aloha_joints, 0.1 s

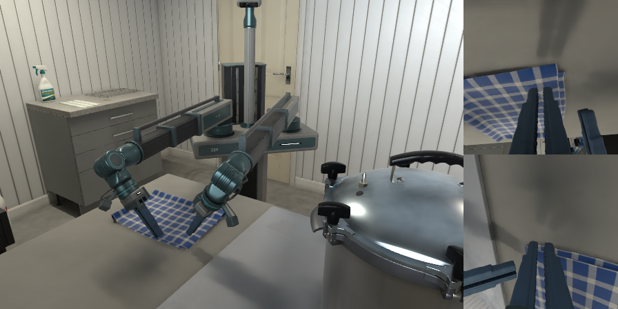R joints 35 154 155 34 -92 -165, 702 -459 55, 29 49 -82, -67 -52 -54, 8. L joints -30 231 232 32 -98 -102, 704 -360 52, -38 -39 -84, 71 -71 0, 6. Torso joints 524. Camera 1536 -403 597, -92 18 -35, 20 98 -1
[-0.532, 0.231, 0.232, 0.563, -1.705, -1.786, 0.08, 0.606, 0.154, 0.155, 0.601, -1.611, -2.887, 0.10, 0.524]

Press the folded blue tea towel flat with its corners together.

[-0.533, 0.235, 0.237, 0.563, -1.705, -1.783, 0.13, 0.605, 0.155, 0.155, 0.658, -1.575, -2.903, 0.13, 0.525]
